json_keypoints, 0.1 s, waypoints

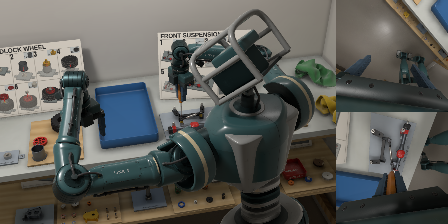R 503 -137 161, 0 0 -100, -100 6 0, 20. L 339 372 308, 0 0 -100, 0 -100 0, 110. Base. Camera -733 849 1213, 65 -49 -58, -61 -79 -3
{"right": {"points": [503.5, -137.0, 281.0, 522.8, -138.5, 160.9, 483.0, -136.0, 161.1]}, "left": {"points": [339.0, 372.1, 427.9, 339.2, 306.9, 308.0, 338.9, 436.9, 307.8]}, "base": [0.0, 0.0, 0.000]}

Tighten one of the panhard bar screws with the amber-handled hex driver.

{"right": {"points": [504.6, -136.4, 281.0, 515.4, -122.9, 161.0, 492.6, -150.1, 161.1]}, "left": {"points": [338.7, 371.2, 427.8, 338.9, 306.1, 307.9, 338.6, 436.1, 307.8]}, "base": [0.2, 0.4, 0.000]}
